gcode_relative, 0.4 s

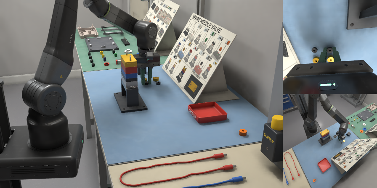R 438 261 20, 0 0 -100, -98 -20 0, 18. Base. Camera 363 -1150 598, 3 91 -41, 100 -4 -1

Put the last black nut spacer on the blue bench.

G91 G1 X-0.9 Y-0.3 Z-2.1 A0.0 B0.0 C0.0 S15.4
